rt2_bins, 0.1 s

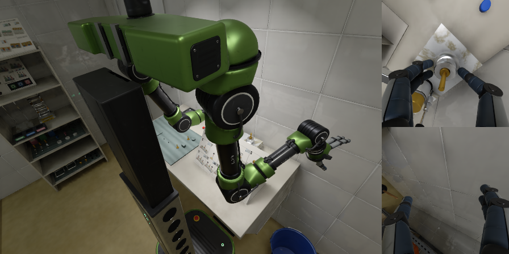R 539 -436 294, 78 -37 -50, 51 -9 86, 126, tips 0 -75 146, 12 74 147, -12 74 147. L 601 198 104, -8 -6 -99, 81 58 -10, 47, tips 0 33 145, 12 -31 147, -12 -31 146. Base. Camera -224 -471 939, 48 63 -61, 73 -67 -12

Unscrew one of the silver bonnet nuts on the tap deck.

0 128 128 128 128 128 128 0 128 128 128 128 128 128 128 128 128 128 128 128 128 128 118 159 128 128 128 128 128 128 128 128 128 128 128 128
